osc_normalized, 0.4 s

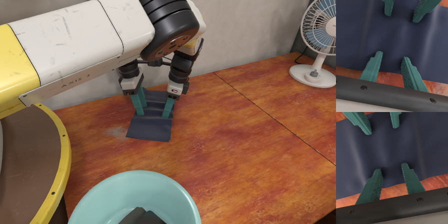R 630 162 17, -19 13 -97, 57 82 0, 40. L 553 216 16, 18 -13 -97, -57 -82 0, 39. Camera 311 -428 547, 38 68 -62, 89 -46 3

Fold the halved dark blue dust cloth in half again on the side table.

[0.002, -0.001, 0.000, 0.000, 0.000, 0.000, 0.15, 0.007, 0.000, 0.000, 0.000, 0.000, 0.000, 0.14]
